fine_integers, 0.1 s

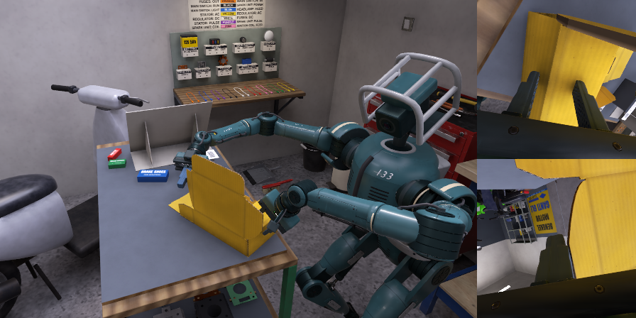R 671 -215 1001, 56 79 -26, -82 58 0, 0. L 480 -10 942, 28 -52 -81, 38 -71 59, 43. Base. Camera 822 690 1596, -31 -82 -49, -94 35 1
67095,-21512,100146,-8679,16730,6674,0,47968,-952,94192,24449,6153,2048,4344,0,0,0

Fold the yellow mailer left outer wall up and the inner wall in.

66815,-21533,100147,-8697,16732,6698,0,48000,-1021,93992,24475,6157,2006,4348,0,3,0
